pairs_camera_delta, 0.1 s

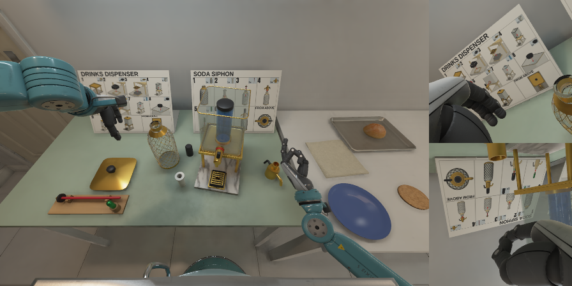R 278 8 492, 43 -90 4, -71 -31 63, 0, tips 33 78 94, 29 110 121, 5 40 64. L -293 -47 481, -1 65 76, 37 71 -60, 60, tips 15 -10 125, 21 -84 125, 4 -85 125. Base. Head 0 50. Camera 1373, 0 -64 -77

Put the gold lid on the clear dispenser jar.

R: position x=+0 y=+0 z=+0 thumb thumb_x=+0 thumb_y=+0 thumb_z=+0 index index_x=+0 index_y=+0 index_z=+0 middle middle_x=+0 middle_y=+0 middle_z=+0 | L: position x=-36 y=+31 z=+30 rotation rx=+0.0 ry=-6.5 rz=-7.0 grip=-1 thumb thumb_x=+0 thumb_y=+0 thumb_z=+0 index index_x=+0 index_y=+1 index_z=+0 middle middle_x=+0 middle_y=+0 middle_z=+0 | base forward=+0 left=+0 turn_left=+0.0
